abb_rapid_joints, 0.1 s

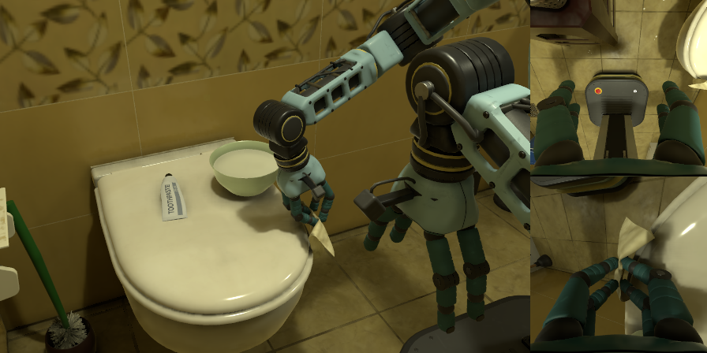R joints -17 52 -8 101 52 -94 14, 257 -400 24, -34 0 -94, 94 0 -34, 0, tips 18 -7 132, 19 9 132, -19 7 132, -19 -8 132. L joints 50 12 -65 111 56 -115 173, 348 -12 232, 0 0 -100, 0 -100 0, 112, tips 19 66 131, 19 -66 131, -19 -66 131, -19 66 131. Torso joints 443. Camera 677 314 629, -34 -77 -54, -91 41 0
T_ROB_R: MoveAbsJ [-16.9,51.8,-7.5,101.3,51.9,-94.1,13.8], vmax, fine, tool0;
T_ROB_R: g_MoveTo 0.0;
T_ROB_R: Set_thumb [18.4,-6.6,131.8];
T_ROB_R: Set_index [18.6,9.0,132.0];
T_ROB_R: Set_middle [-18.6,7.2,132.2];
T_ROB_R: Set_ring [-18.6,-7.6,132.2];
T_ROB_L: MoveAbsJ [50.3,11.6,-64.6,111.1,56.0,-115.1,172.6], vmax, fine, tool0;
T_ROB_L: g_MoveTo 111.7;
T_ROB_L: Set_thumb [18.6,66.1,131.1];
T_ROB_L: Set_index [18.6,-66.0,131.1];
T_ROB_L: Set_middle [-18.6,-66.0,131.1];
T_ROB_L: Set_ring [-18.6,66.1,131.1];
Set_torso [443.2];

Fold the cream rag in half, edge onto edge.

T_ROB_R: MoveAbsJ [-5.1,48.8,-12.3,94.3,50.3,-96.3,11.5], vmax, fine, tool0;
T_ROB_R: Set_thumb [18.4,7.0,125.5];
T_ROB_R: Set_index [18.6,-10.8,122.9];
T_ROB_R: Set_middle [-18.6,-12.3,122.5];
T_ROB_R: Set_ring [-18.6,11.8,122.5];
